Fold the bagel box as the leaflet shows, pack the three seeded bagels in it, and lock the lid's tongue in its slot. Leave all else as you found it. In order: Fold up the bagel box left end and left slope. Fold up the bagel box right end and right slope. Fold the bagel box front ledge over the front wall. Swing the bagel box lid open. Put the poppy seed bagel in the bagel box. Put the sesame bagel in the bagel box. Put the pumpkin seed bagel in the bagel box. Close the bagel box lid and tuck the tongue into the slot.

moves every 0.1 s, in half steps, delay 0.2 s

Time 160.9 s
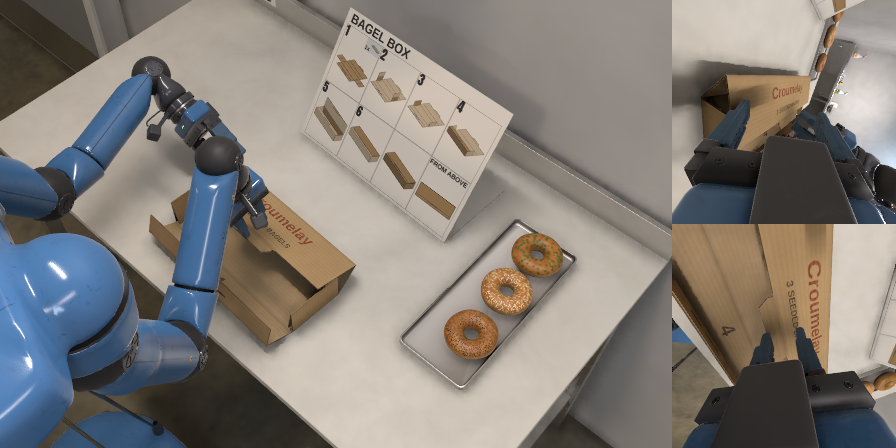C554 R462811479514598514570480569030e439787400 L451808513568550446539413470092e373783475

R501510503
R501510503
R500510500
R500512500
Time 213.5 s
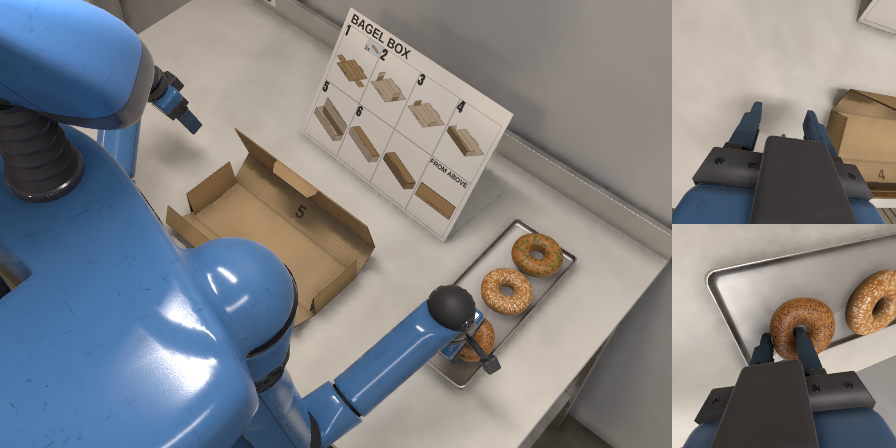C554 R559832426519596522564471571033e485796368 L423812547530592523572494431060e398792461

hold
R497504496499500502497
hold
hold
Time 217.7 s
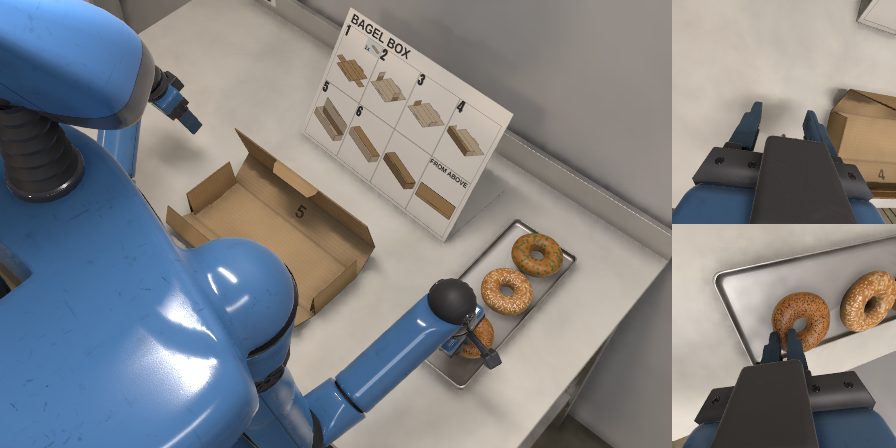C554 R558827426518596521565472571013e486795368 L423812547530592523572494431060e398792461

R499500502487500511500
R499502502487500511500
R499504502489500512500
R497502501491500509500
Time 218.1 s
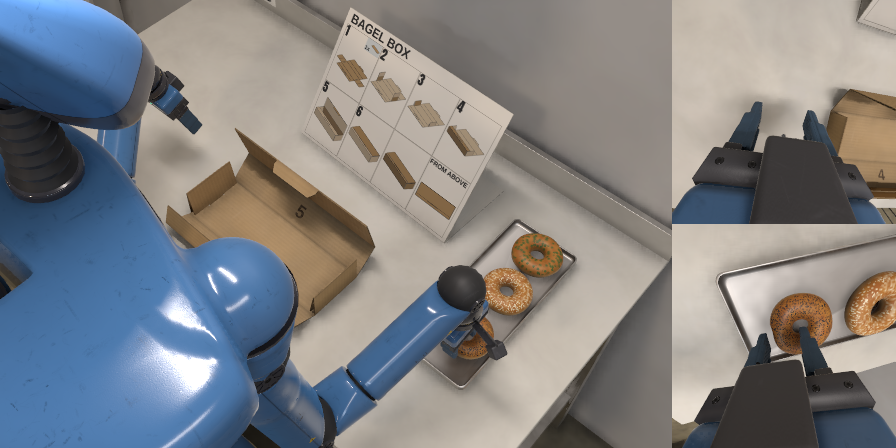C554 R558827427511599512566484573044e491794372 L423812547530592523572494431060e398792461

hold
R500500500
hold
hold
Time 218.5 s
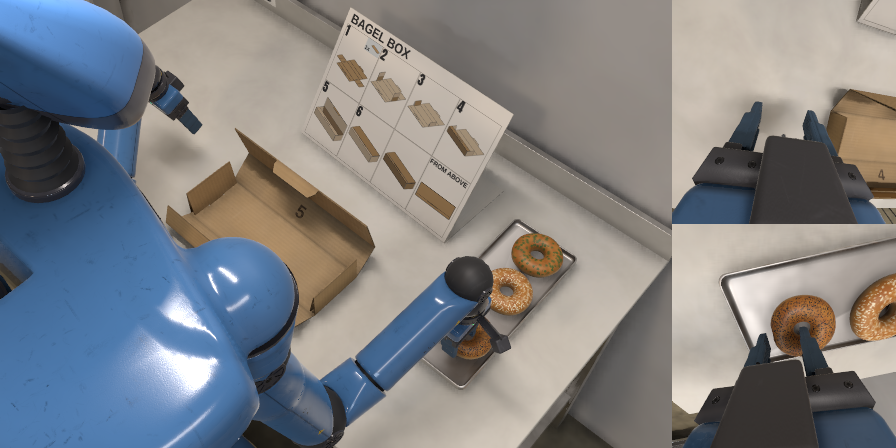C554 R558828427506600507567491574044e494793375 L423812547530592523572494431060e398792461

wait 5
R502508501
R506516501
R504516500
R502512501
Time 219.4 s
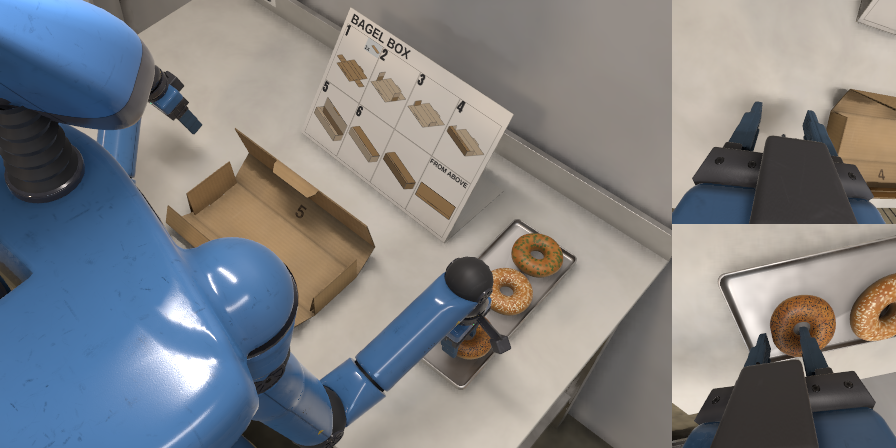C554 R558829427506600507567491574044e494793375 L423812547530592523572494431060e398792461

R500514500
R501516498
R501518498
R501518498
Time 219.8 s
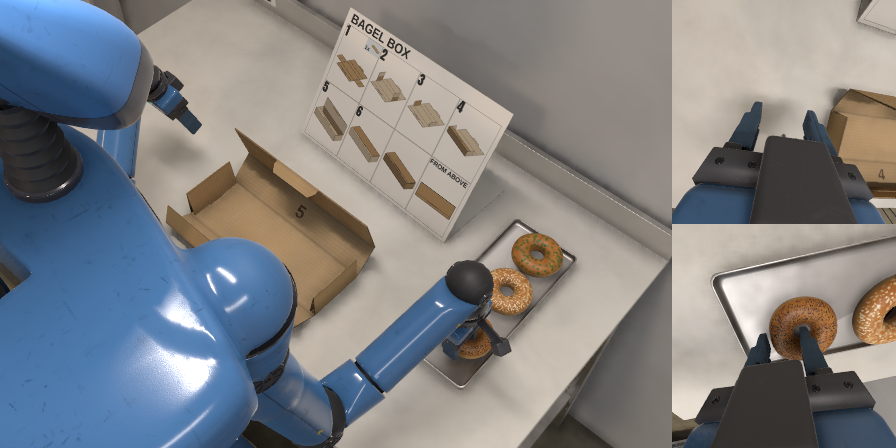C554 R558831427506600507567490574044e494793375 L423812547530592523572494431060e398792461

hold
R501512498
hold
hold
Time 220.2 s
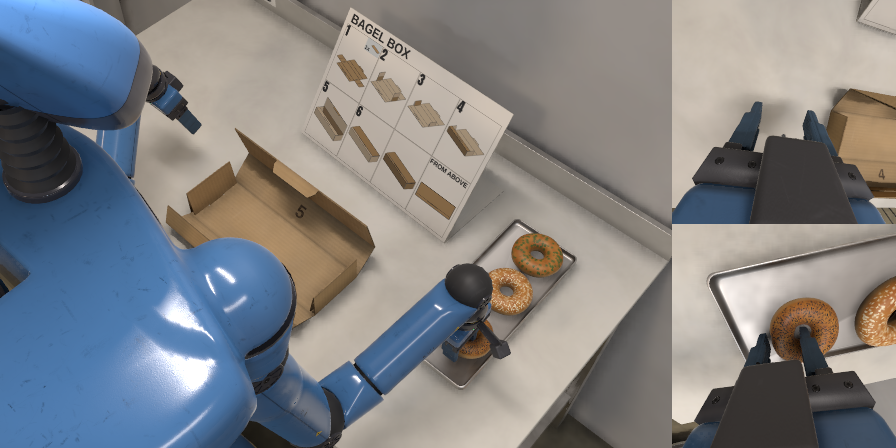C554 R559833427507599508567489574044e494793375 L423812547530592523572494431060e398792461

hold
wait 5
R498502499
R497496501
hold
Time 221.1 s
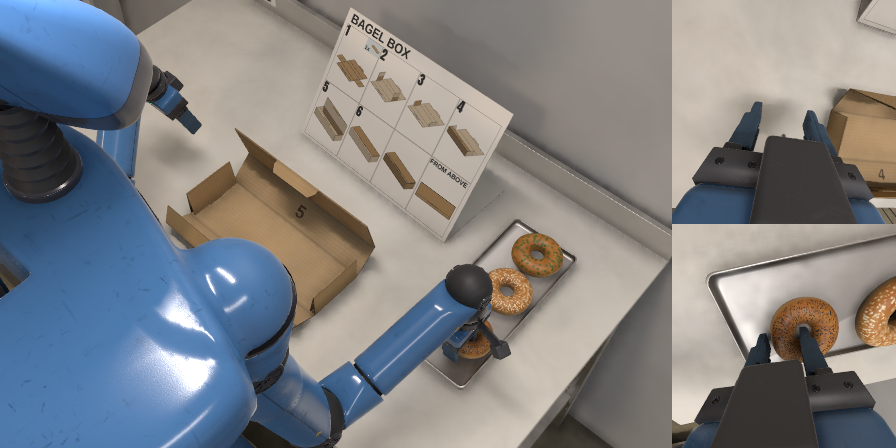C554 R559833427507599508567490574044e494793375 L423812547530592523572494431060e398792461

R499504502
R497506501
R497508501
R499510502
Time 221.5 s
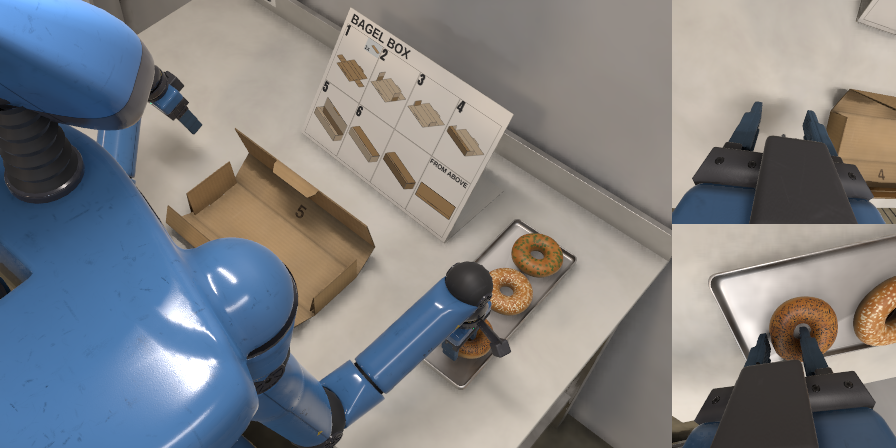C554 R559832428507600508567490574044e494793375 L423812547530592523572494431060e398792461

R500512500
hold
hold
hold
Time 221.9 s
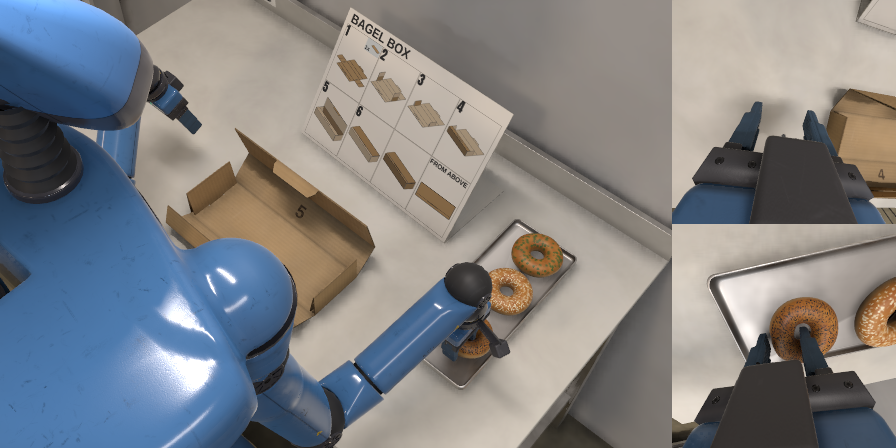C554 R559833428507599508567490574044e494793375 L423812547530592523572494431060e398792461

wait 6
R499506502498500504495
R499502502498500504489
R500504500499500502500
hold
hold
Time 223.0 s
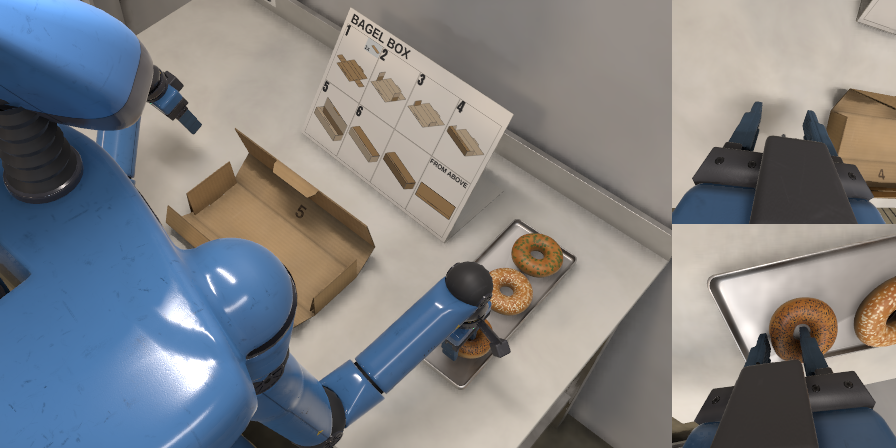C554 R559832428506600507567490573044e494793375 L423812547530592523572494431060e398792461

hold
hold
hold
hold
hold
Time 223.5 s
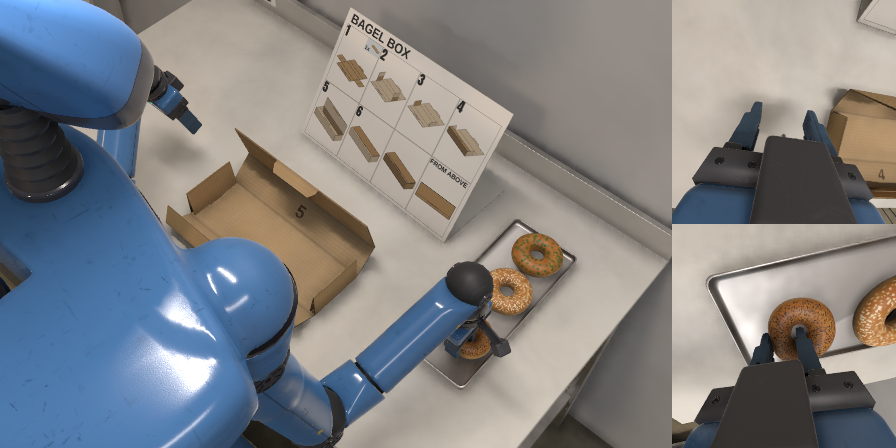C554 R559832428507599508567490573034e494793375 L423812547530592523572494431060e398792461

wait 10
R497504501499500502494
R497502501
R497502501
hold
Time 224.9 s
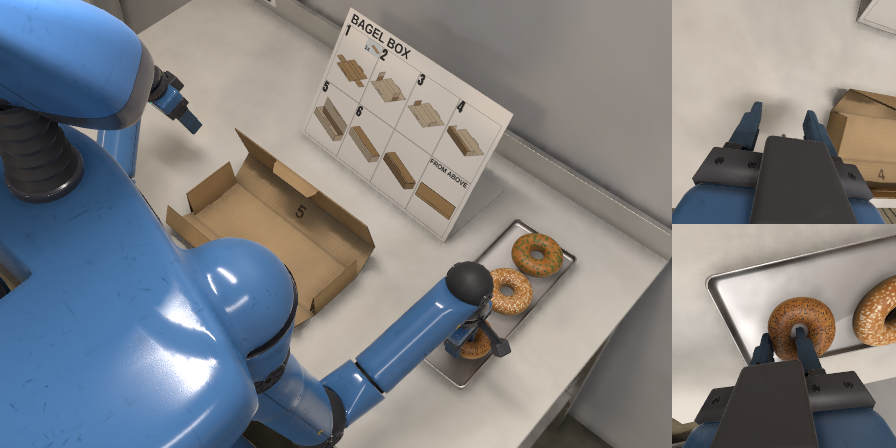C554 R559832428507599508567490573034e494793375 L423812547530592523572494431060e398792461

hold
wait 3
R497498501
R496490498
R496488498
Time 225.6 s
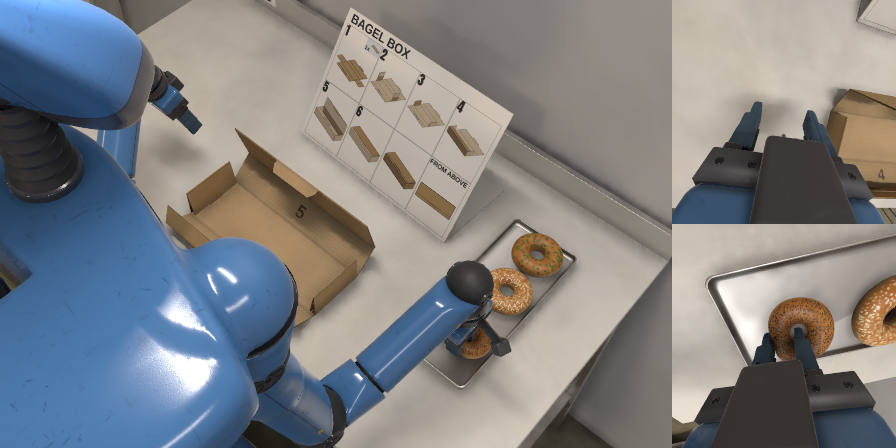C554 R559832428507599508567490573030e494793376 L423812547530592523572494431060e398792461

R500486500
R500484500
R498484499
R500490500
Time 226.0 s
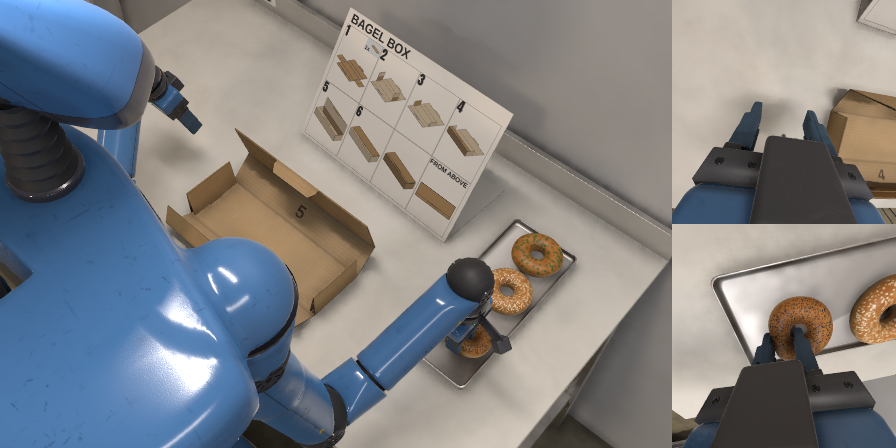C554 R559829428506600507567491573030e495793376 L423812547530592523572494431060e398792461

hold
hold
hold
hold
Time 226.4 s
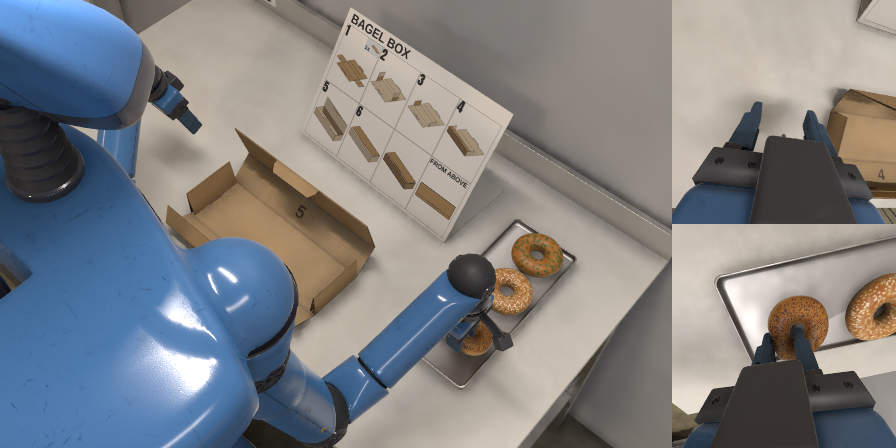C554 R559827428506600507567491573030e496793376 L423812547530592523572494431060e398792461

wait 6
R498502499
R498508499
R500510500
R500510500
R500510500
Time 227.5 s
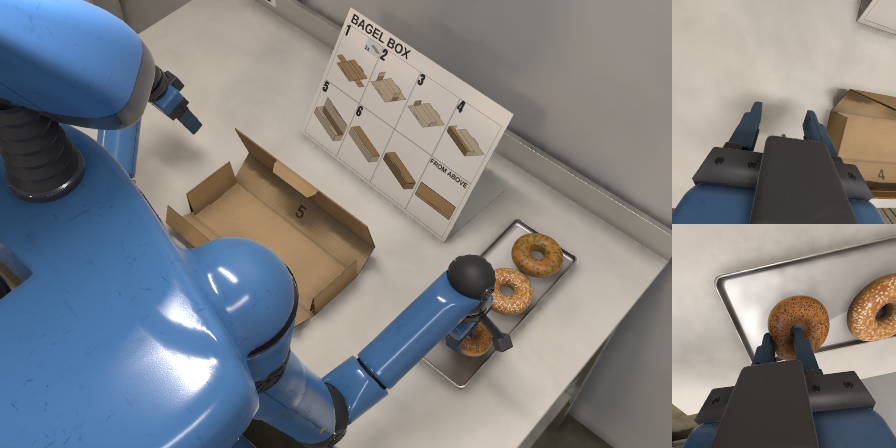C554 R558828428506600507567491573030e495793376 L423812547530592523572494431060e398792461

R500510500500500500504
hold
R498500499500500500510
R499498497
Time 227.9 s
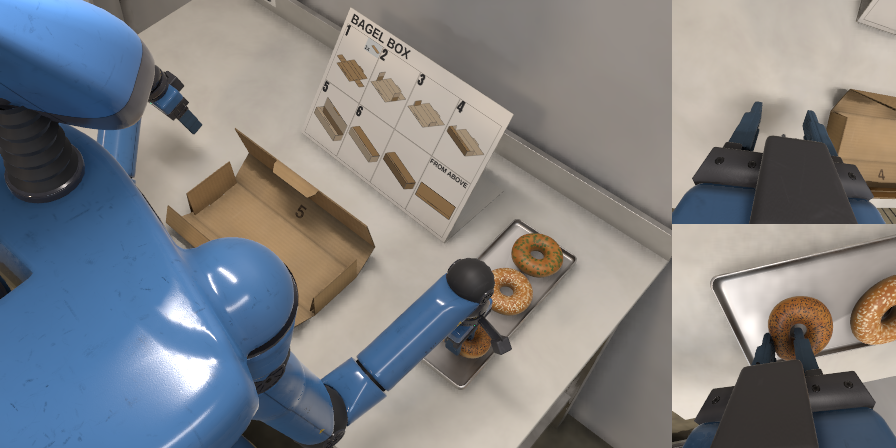C554 R559831428506600507567491573029e495793376 L423812547530592523572494431060e398792461

R499498497500500500505
hold
hold
R500498500
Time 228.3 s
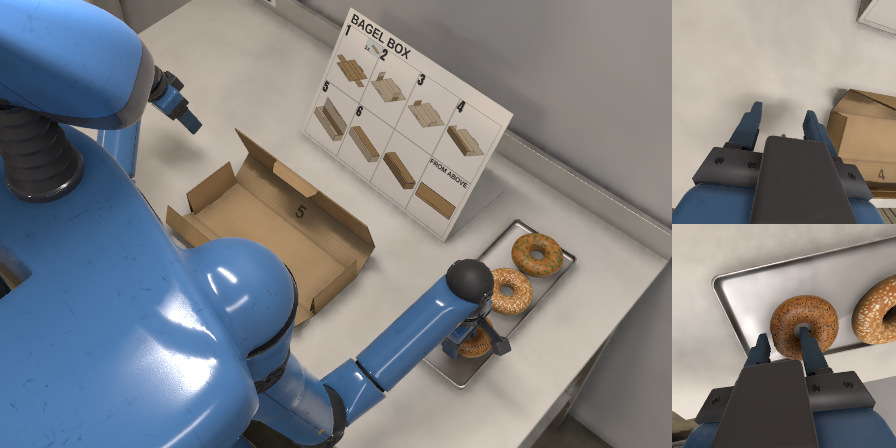C554 R558830428506600507567491573044e494793376 L423812547530592523572494431060e398792461

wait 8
R497502501
R497504501
R499506502
R500508500
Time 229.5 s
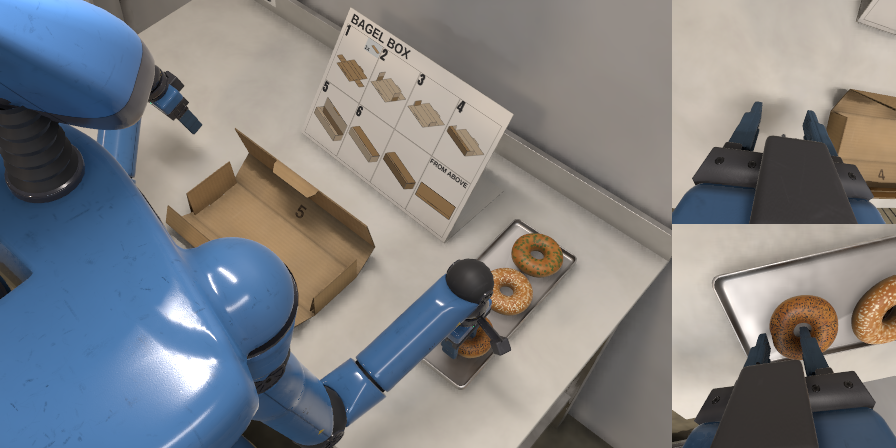C554 R558830428506600507567491573045e494793376 L423812547530592523572494431060e398792461

R500508500
R498508499
R498510499
R498512499
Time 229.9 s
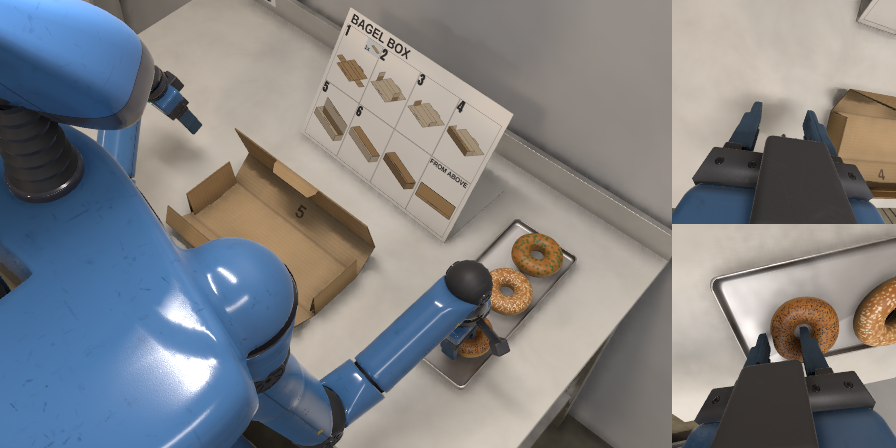C554 R558832428506600507567490573045e494793375 L423812547530592523572494431060e398792461

R498512499
R500514500
hold
hold
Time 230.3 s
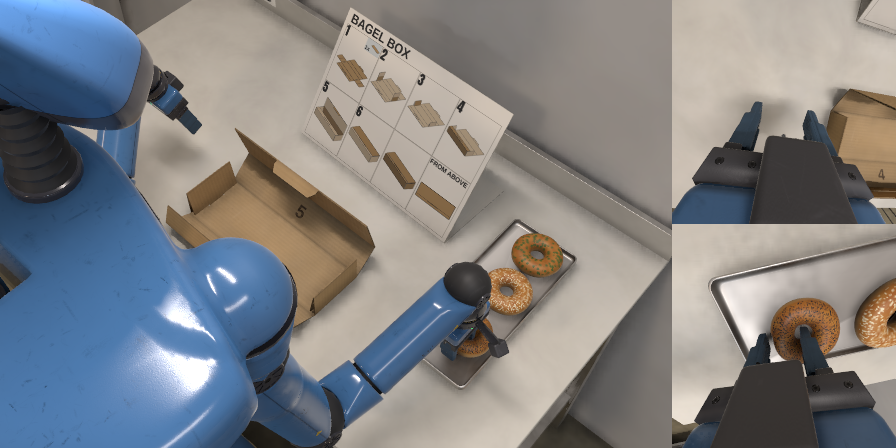C554 R558833428507599508567490573045e494793375 L423812547530592523572494431060e398792461

hold
hold
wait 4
R497500496
R497490496
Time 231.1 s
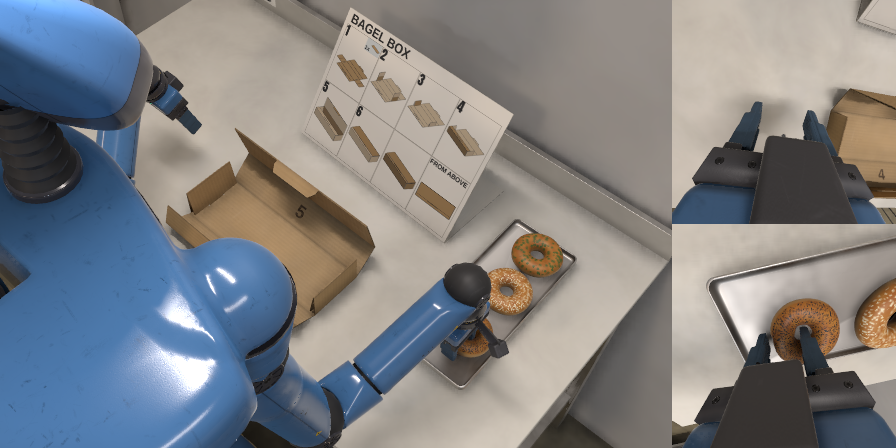C554 R558833428507599508567489573045e494793375 L423812547530592523572494431060e398792461

R499486497
R498482499
R498478499
R500478500500500500512
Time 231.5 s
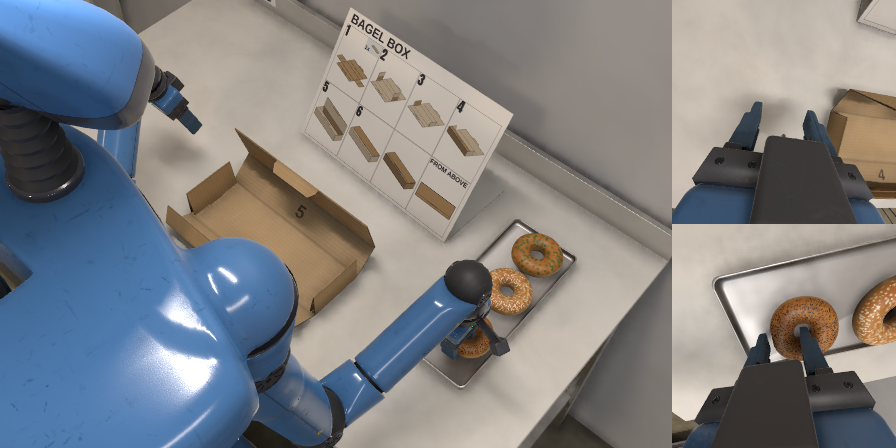C554 R558830428506600507567490573045e494793375 L423812547530592523572494431060e398792461

R504486505497500501500
R510494512496500503525
R513498514
R513498514499500502515
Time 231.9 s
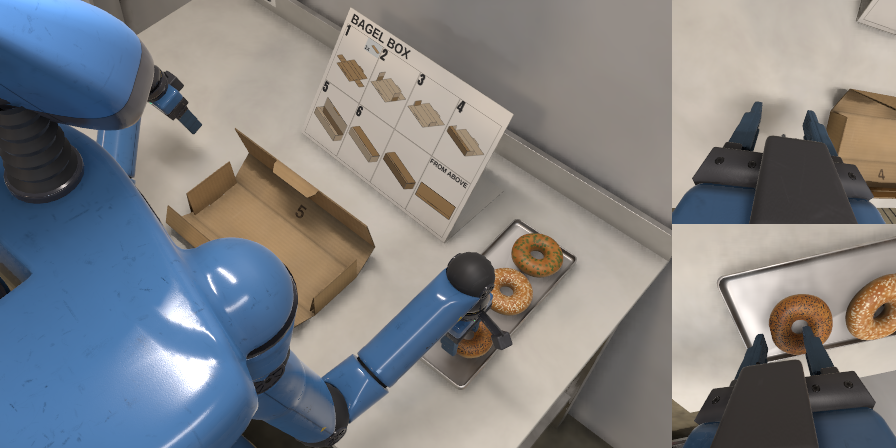C554 R558827428505600506567492573060e496793377 L423812547530592523572494431060e398792461

R511498513496500503500
R511496513496500503512
R511496513
R509498514499500502500
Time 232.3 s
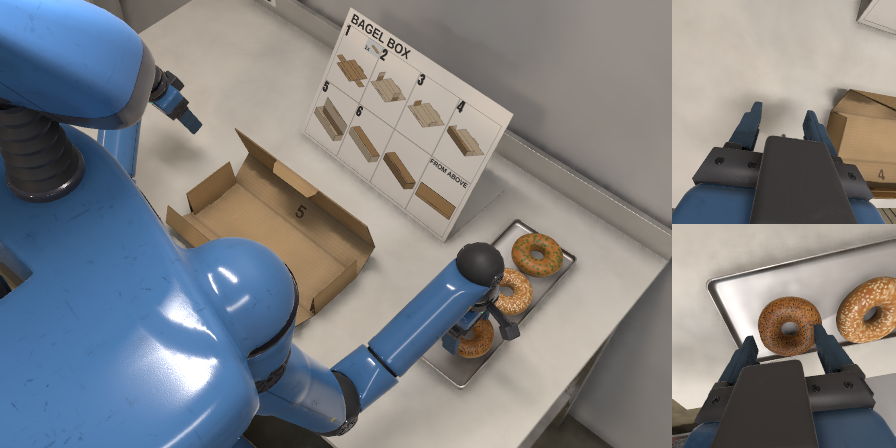C554 R561826432504600504567495574088e500791380 L423812547530592523572494431060e398792461

R507498508
hold
R500500500
hold
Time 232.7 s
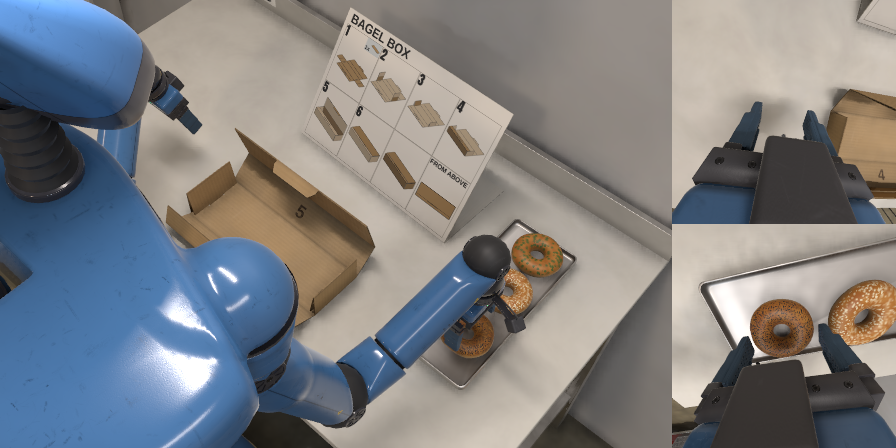C554 R563826434502600503567496574094e502789383 L423812547530592523572494431060e398792461

hold
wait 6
R488500510
R475502521
R471502525
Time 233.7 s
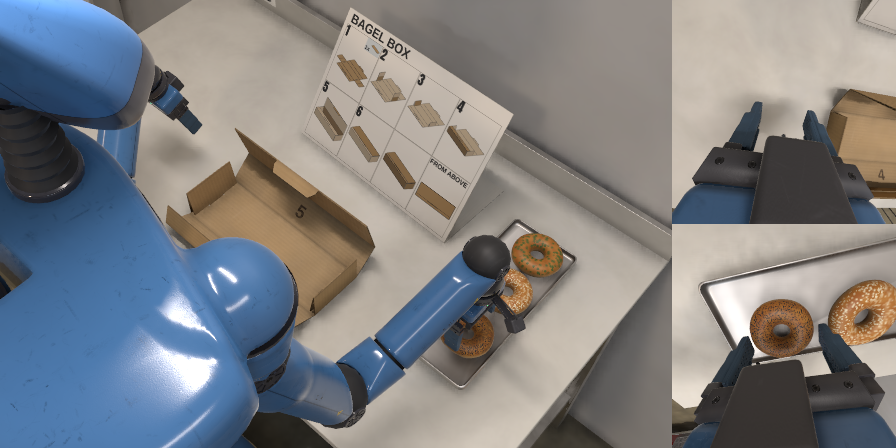C554 R563826434502600503568496574094e502789383 L423812547530592523572494431060e398792461

R472504523
R482508513
R494514503
R499516497
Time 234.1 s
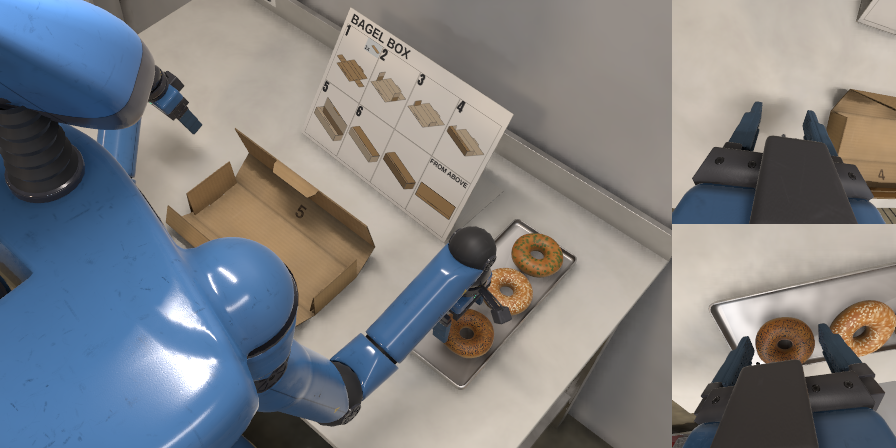C554 R557827439503600503568496574094e500790384 L423812547530592523572494431060e398792461

R499514497
R500508500
hold
R500500500
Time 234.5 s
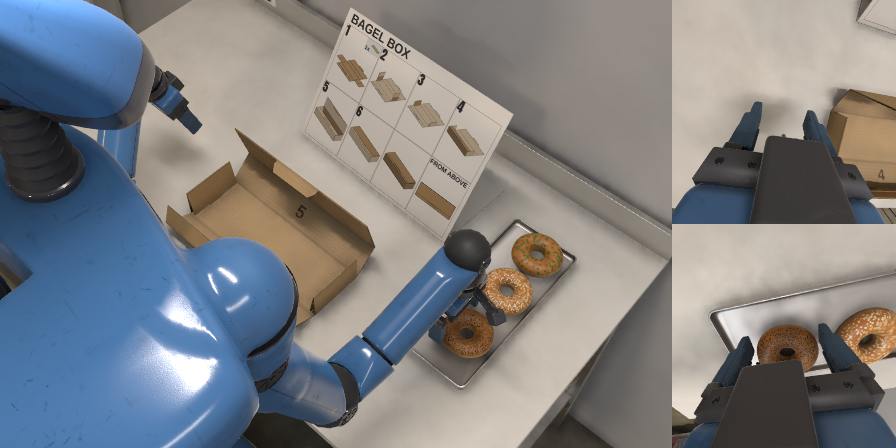C554 R556830439502600503568496574094e499790383 L423812547530592523572494431060e398792461

hold
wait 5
R500502500
R500506500
R501508498
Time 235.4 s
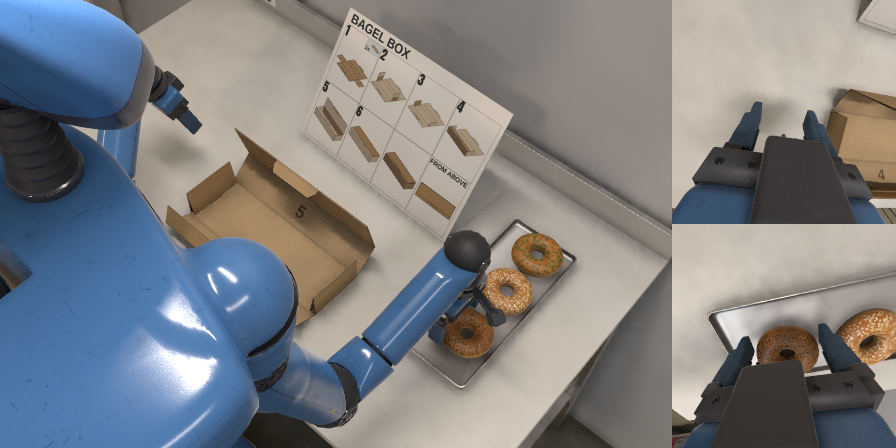C554 R556830439502600503568496574094e499790383 L423812547530592523572494431060e398792461

R501508498
R501510498
R501510498
R501510498
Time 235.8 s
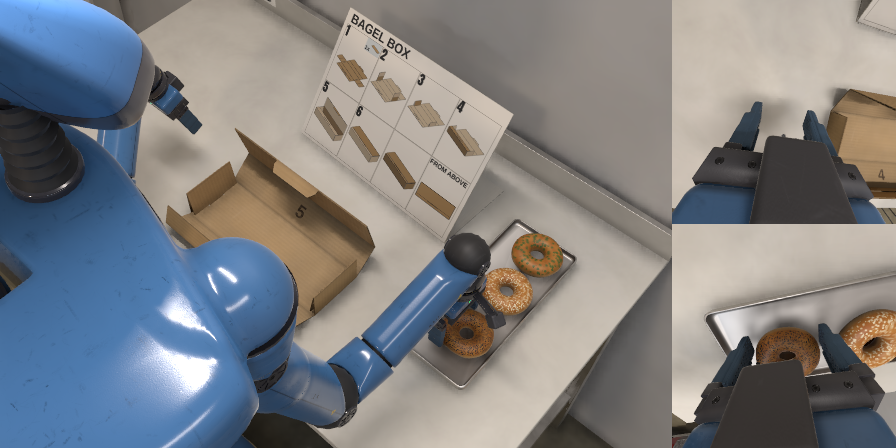C554 R557832439502600503568496574094e499790383 L423812547530592523572494431060e398792461

R501510498
hold
hold
hold
